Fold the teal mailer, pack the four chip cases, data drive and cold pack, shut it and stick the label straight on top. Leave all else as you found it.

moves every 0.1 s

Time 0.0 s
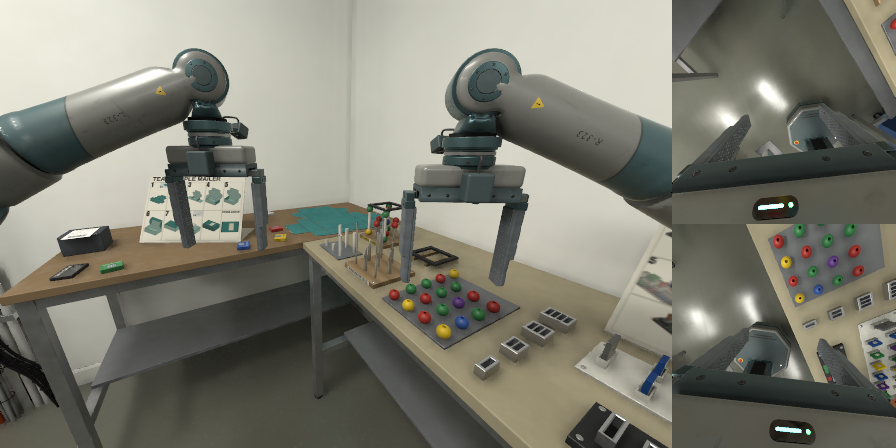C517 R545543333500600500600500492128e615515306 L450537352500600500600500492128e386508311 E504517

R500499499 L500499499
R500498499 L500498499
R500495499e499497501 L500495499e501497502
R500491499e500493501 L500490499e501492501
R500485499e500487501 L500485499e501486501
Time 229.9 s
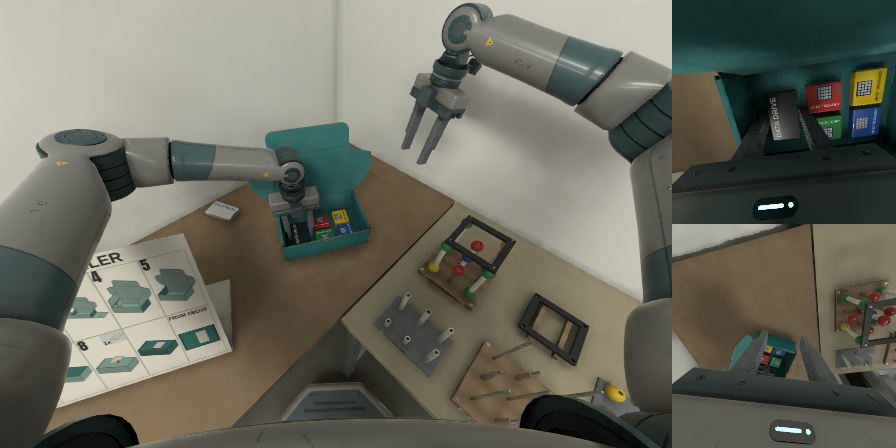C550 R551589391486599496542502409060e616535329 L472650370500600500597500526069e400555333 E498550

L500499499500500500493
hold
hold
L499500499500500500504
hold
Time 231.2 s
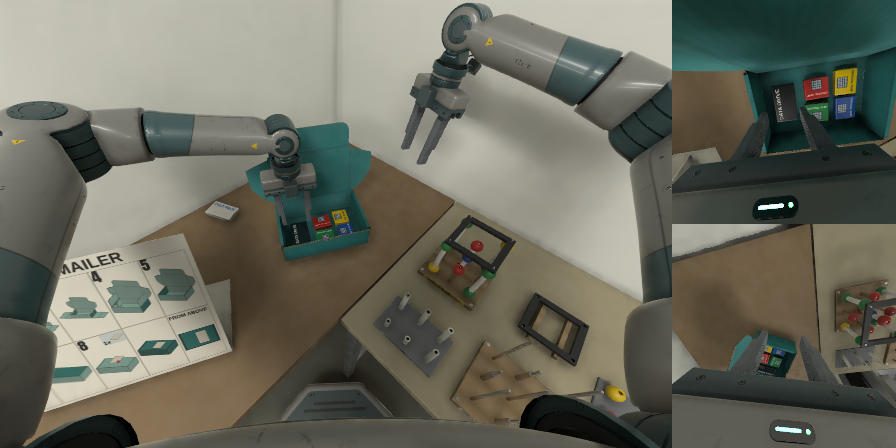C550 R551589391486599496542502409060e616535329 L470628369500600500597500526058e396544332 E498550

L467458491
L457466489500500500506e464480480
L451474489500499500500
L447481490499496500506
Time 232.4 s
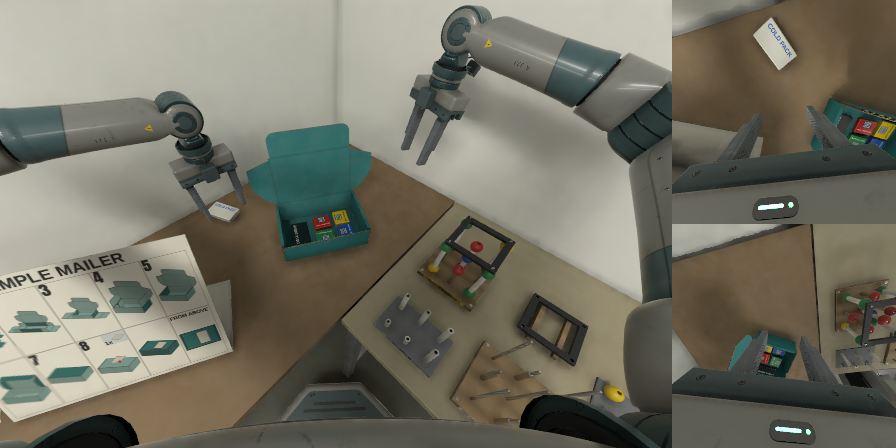C550 R551590391486599496542502409060e616535329 L423619369500600500576500565084e364538309 E498550

L463513523500478500500
L464516527500477501505
L466519532500478501500
L471523536501478501500e514512515
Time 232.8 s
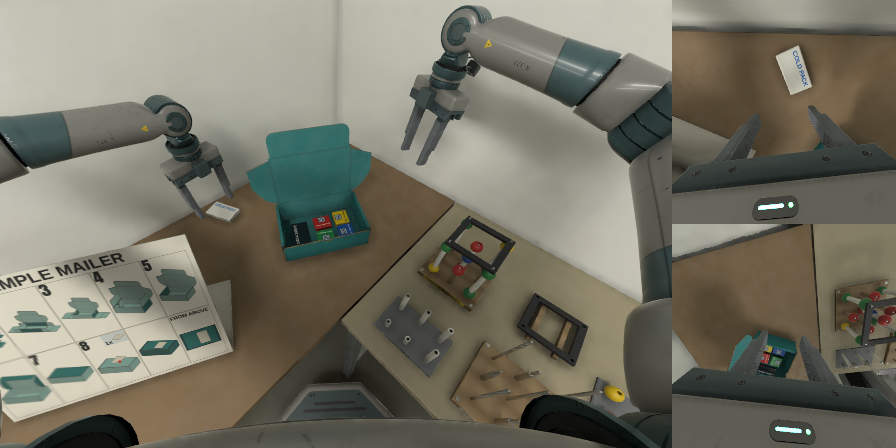C550 R551590391486599496542502409060e616535329 L410625379500600499556501583089e363542308 E498550

L476528537501479500497
L481534534501483501500
L485540529501487501500
L490542523501492501500
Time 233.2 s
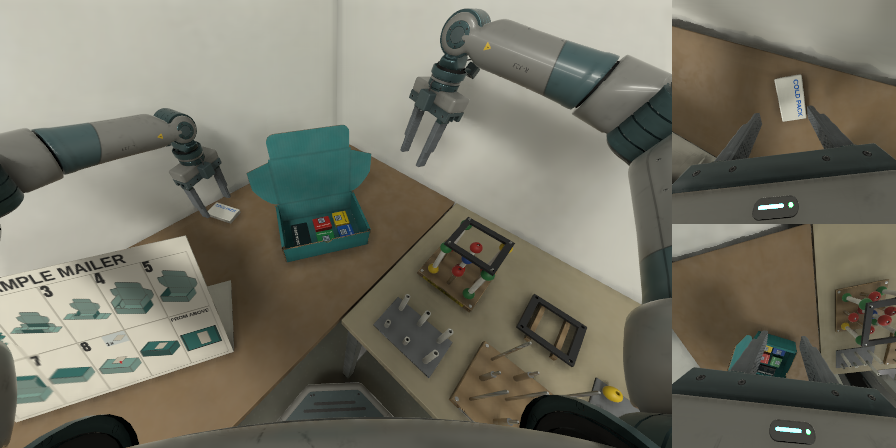C550 R551591391486599496542502409060e616536329 L403638390500600499538501592086e369548314 E498550

L494540516
L498535509
L500528505
L501520502
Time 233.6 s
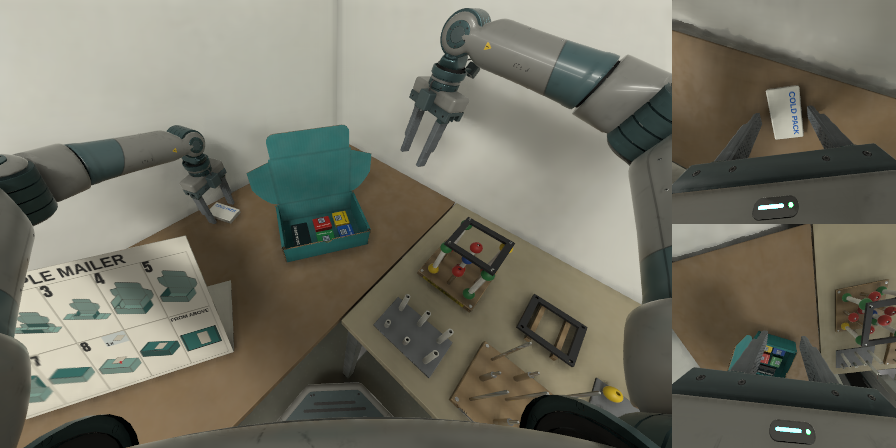C550 R551591391486599496542502409060e616536329 L402650394500600499537501593086e374556317 E498550

hold
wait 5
L501499499
L501498499
hold
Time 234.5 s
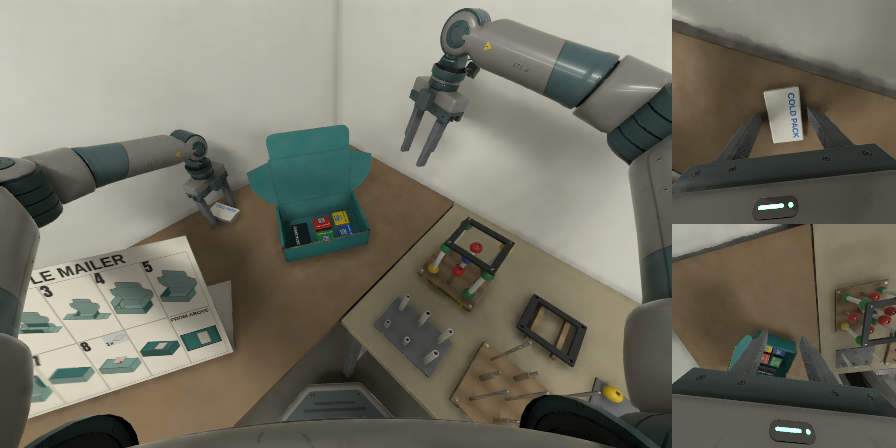C550 R551591391486599496542502409060e616536329 L403652394500600500537501593086e374557317 E498550

L501498499
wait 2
L500499499500500500493
hold
L501499499500500500493
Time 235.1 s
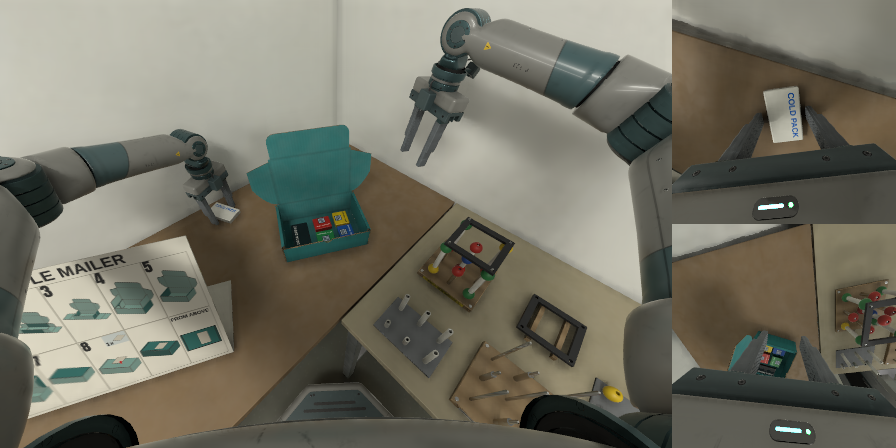C550 R551591391486599496542502409060e616536329 L403652394500600500537501593079e375557318 E498550

hold
L501499498501500500493
L500499498
L500499498500500500493
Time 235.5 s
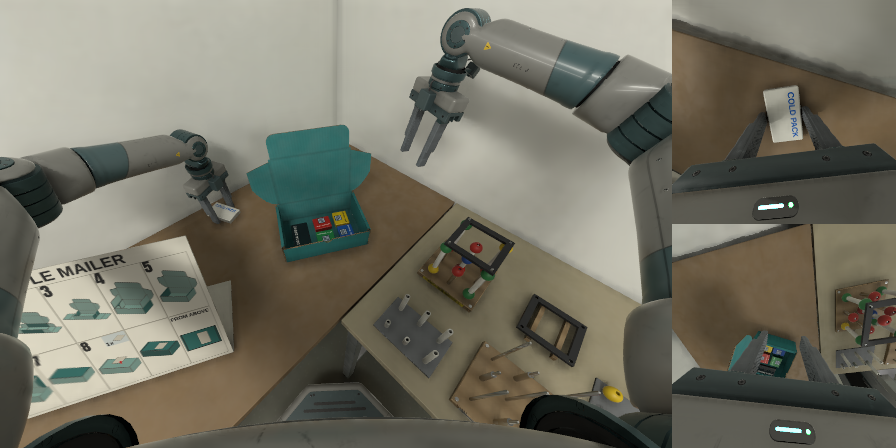C550 R551591391486599496542502409060e616536329 L403652394500600500537500593067e374557317 E498550

L500498499
L500499499500500500493
hold
hold
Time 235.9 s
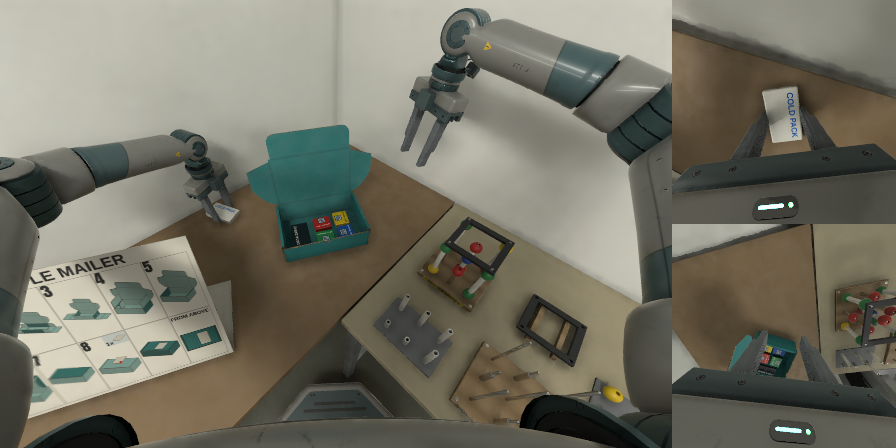C550 R551591391486599496542502409060e616536329 L403652394500600500537500593058e374557317 E498550

hold
L500499499500500500493
L500499499500500500504
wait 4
L501485498
L501471496
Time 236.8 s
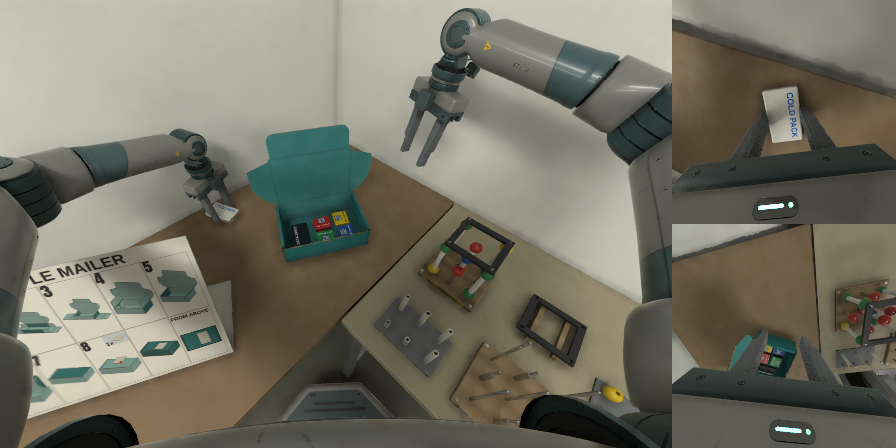C550 R551591391486599496542502409060e616536329 L403651394500600500537500593058e374557317 E498550

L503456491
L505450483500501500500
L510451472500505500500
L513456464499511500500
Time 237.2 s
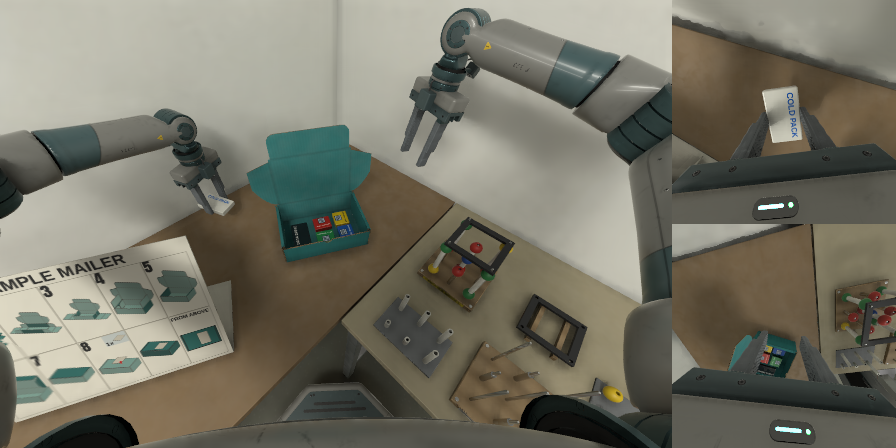C550 R551591391486599496542502409060e616536329 L404636389500600501538500593058e368549313 E498550

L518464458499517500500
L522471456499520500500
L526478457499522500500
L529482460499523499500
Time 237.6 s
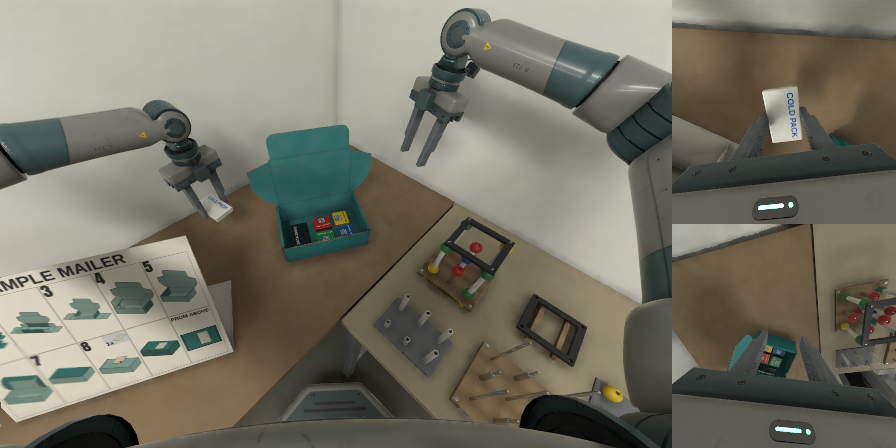C550 R551591391486599496542502409060e616536329 L412625374499600501559500580058e362543307 E498550

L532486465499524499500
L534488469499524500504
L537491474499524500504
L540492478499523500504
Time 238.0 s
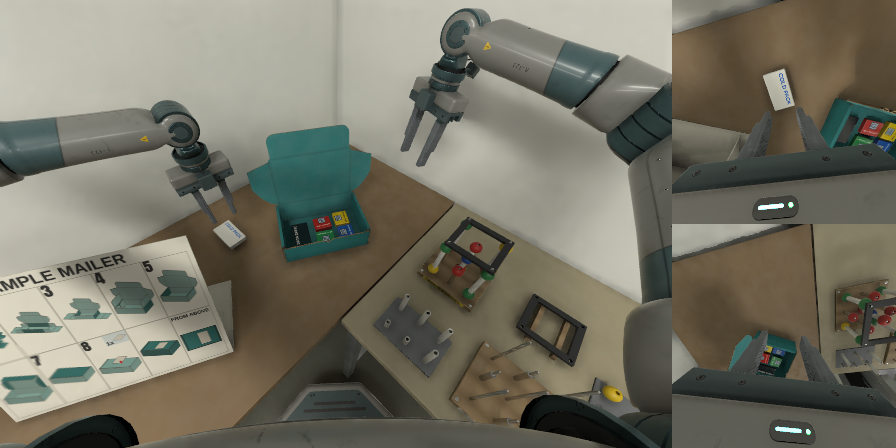C550 R551591391486599496542502409060e616536329 L424621364499600501580500561041e361542306 E498550

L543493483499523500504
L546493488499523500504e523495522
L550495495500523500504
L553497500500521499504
